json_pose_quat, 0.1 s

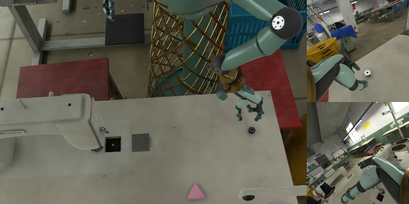R 341 114 396, 32 93 -18, 94 -33 1, 81, tips 13 -10 103, 18 89 104, 3 89 105. L 213 435 43, 32 26 -91, 64 -77 0, 22, tips 12 -15 105, 13 -63 105, 5 -36 62. Camera 726 590 983, -33 -38 -86, -68 73 -6
{"right": {"position": [0.341, 0.114, 0.396], "rotation": [0.368, -0.624, -0.448, -0.525], "gripper": 0.081, "thumb": [0.013, -0.010, 0.103], "index": [0.018, 0.089, 0.104], "middle": [0.003, 0.089, 0.105]}, "left": {"position": [0.213, 0.435, 0.043], "rotation": [0.071, -0.919, -0.332, -0.198], "gripper": 0.022, "thumb": [0.012, -0.015, 0.105], "index": [0.013, -0.063, 0.105], "middle": [0.005, -0.036, 0.062]}}

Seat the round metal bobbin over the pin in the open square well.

{"right": {"position": [0.341, 0.115, 0.396]}, "left": {"position": [0.215, 0.454, 0.025], "rotation": [0.071, -0.919, -0.332, -0.199], "middle": [0.005, -0.036, 0.063]}}
